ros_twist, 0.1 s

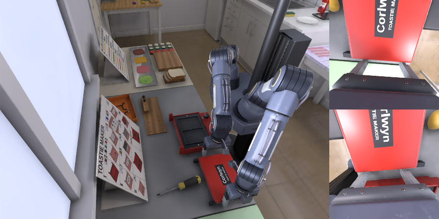R 317 318 844, 0 -3 -100, 100 1 0, 90. L 314 556 847, 0 3 -100, -100 -1 0, 90. Base. Camera 662 840 1691, -14 -71 -69, -98 20 -1

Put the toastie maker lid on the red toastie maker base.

right_twist: {linear: {x: 0.000, y: 0.000, z: 0.000}, angular: {x: 0.00, y: 0.00, z: 0.00}}
right_gripper: {position: 0.090}
left_twist: {linear: {x: 0.000, y: 0.000, z: 0.000}, angular: {x: 0.00, y: 0.00, z: 0.00}}
left_gripper: {position: 0.090}
cmd_vel: {linear: {x: 0.000, y: 0.000}, angular: {z: 0.00}}
